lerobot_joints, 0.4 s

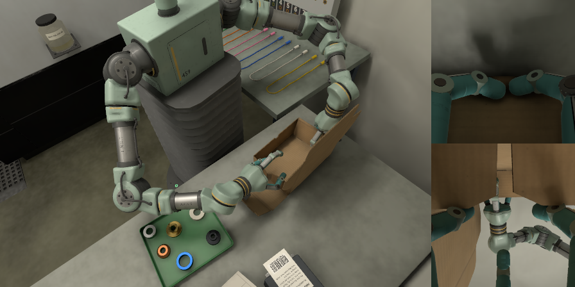R joints 37 36 -52 97 -83 54 41, 467 -7 106, 5 95 -29, -84 20 50, 73, tips 0 -45 147, 39 23 147, -38 22 146. L joints 66 45 -82 94 -127 89 49, 501 225 20, -1 -18 -98, 89 45 -9, 20, tips 0 16 131, 9 -1 126, -24 -16 134. Torso joints 366. Base. Camera 719 -405 869, -49 34 -80, 68 72 -12
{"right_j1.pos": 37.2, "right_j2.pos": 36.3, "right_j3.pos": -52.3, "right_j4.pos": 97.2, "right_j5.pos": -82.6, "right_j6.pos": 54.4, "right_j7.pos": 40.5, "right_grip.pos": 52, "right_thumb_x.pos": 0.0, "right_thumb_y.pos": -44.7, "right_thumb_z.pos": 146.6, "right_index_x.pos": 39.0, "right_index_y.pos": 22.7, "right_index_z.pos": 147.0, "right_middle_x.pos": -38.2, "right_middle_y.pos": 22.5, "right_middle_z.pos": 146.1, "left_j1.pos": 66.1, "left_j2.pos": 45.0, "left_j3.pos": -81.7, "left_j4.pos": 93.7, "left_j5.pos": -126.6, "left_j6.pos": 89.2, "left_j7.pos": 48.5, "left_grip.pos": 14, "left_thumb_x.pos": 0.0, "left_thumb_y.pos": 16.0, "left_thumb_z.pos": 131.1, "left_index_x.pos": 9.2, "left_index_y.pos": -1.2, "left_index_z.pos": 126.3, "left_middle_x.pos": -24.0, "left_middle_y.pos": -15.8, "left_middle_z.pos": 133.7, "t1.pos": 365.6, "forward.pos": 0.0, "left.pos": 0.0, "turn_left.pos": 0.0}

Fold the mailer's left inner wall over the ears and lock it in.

{"right_j1.pos": 36.8, "right_j2.pos": 35.6, "right_j3.pos": -52.6, "right_j4.pos": 96.2, "right_j5.pos": -82.8, "right_j6.pos": 54.2, "right_j7.pos": 40.1, "right_grip.pos": 47, "right_thumb_x.pos": 0.0, "right_thumb_y.pos": -41.7, "right_thumb_z.pos": 142.1, "right_index_x.pos": 36.0, "right_index_y.pos": 19.7, "right_index_z.pos": 142.1, "right_middle_x.pos": -33.2, "right_middle_y.pos": 19.5, "right_middle_z.pos": 140.1, "left_j1.pos": 66.1, "left_j2.pos": 45.1, "left_j3.pos": -81.7, "left_j4.pos": 93.6, "left_j5.pos": -126.5, "left_j6.pos": 89.3, "left_j7.pos": 48.2, "left_grip.pos": 3, "left_thumb_x.pos": 0.0, "left_thumb_y.pos": 8.4, "left_thumb_z.pos": 125.9, "left_index_x.pos": 3.0, "left_index_y.pos": -1.9, "left_index_z.pos": 122.6, "left_middle_x.pos": -6.2, "left_middle_y.pos": -3.3, "left_middle_z.pos": 121.5, "t1.pos": 365.3, "forward.pos": 0.1, "left.pos": 0.1, "turn_left.pos": 0.0}
